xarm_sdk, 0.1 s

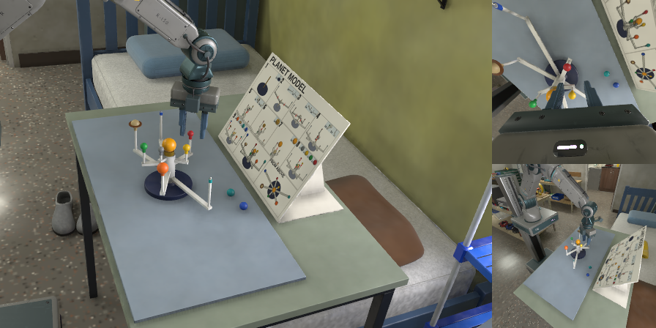R 627 0 164, -3 0 -100, 91 -41 -2, 39. Base. Camera 327 -1138 865, 31 77 -56, 95 -31 9
arm.set_servo_cartesian([626.6, -0.1, 164.2, -178.6, 0.8, 66.0])
arm.set_gripper_position(299)
base.move(0.0, 0.0, 0.0)

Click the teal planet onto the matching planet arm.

arm.set_servo_cartesian([675.1, -40.7, 147.1, -179.6, 0.4, 68.5])
